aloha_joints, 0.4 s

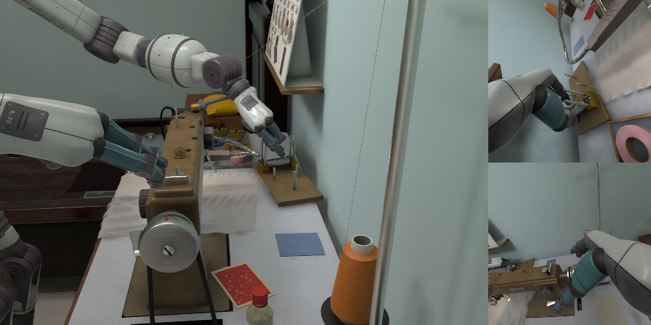R joints 11 32 32 112 71 -84 21, 552 -453 306, 12 70 -71, 98 -18 0, 119, tips 21 -14 152, 30 130 154, 6 130 155. L joints 49 37 -53 85 50 -35 -40, 798 154 72, 51 13 -85, -39 92 -9, 13, tips 21 -34 153, 23 -82 155, 9 -52 89. Torso joints 555. Base. Camera 751 -984 547, -3 91 -41, 100 3 -2
[0.848, 0.638, -0.924, 1.478, 0.874, -0.618, -0.696, 0.11, 0.021, -0.034, 0.153, 0.023, -0.082, 0.155, 0.009, -0.052, 0.089, 0.195, 0.551, 0.560, 1.954, 1.245, -1.471, 0.371, 1.00, 0.021, -0.014, 0.152, 0.030, 0.130, 0.154, 0.006, 0.130, 0.155, 0.555, 0.000, 0.000, 0.000]

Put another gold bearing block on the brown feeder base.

[0.715, 0.696, -0.773, 1.703, 0.463, -0.747, -0.372, 0.25, 0.021, -0.022, 0.153, 0.022, -0.094, 0.155, 0.009, -0.054, 0.092, 0.195, 0.551, 0.559, 1.954, 1.244, -1.471, 0.371, 1.00, 0.021, -0.013, 0.152, 0.030, 0.130, 0.154, 0.006, 0.130, 0.155, 0.555, 0.000, 0.000, 0.000]
